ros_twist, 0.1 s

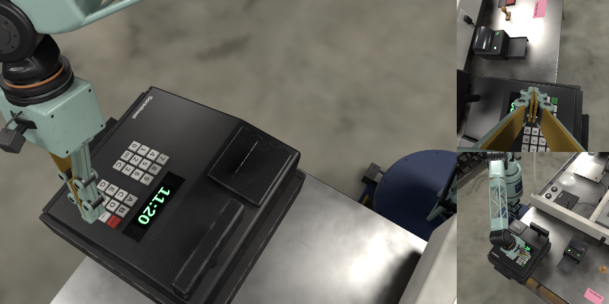R 740 -696 243, 27 29 -92, -3 -95 -31, 0. Camera 863 -373 1017, -38 -21 -90, -52 86 1

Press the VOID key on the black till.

twist: {linear: {x: -0.010, y: 0.035, z: -0.060}, angular: {x: 0.00, y: 0.00, z: 0.00}}
gripper: {position: 0.000}
